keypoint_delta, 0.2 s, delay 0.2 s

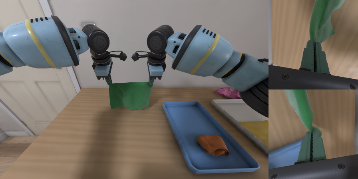R 86 212 412, -1 94 34, -1 -34 94, 2. L -126 211 409, 0 94 34, 1 34 -94, 2. Base. Head 0 32. Camera 1177, 0 53 85, 100 0 0

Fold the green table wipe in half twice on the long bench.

R500500500501502496501499504 L500500500499501496499498504 B500500500
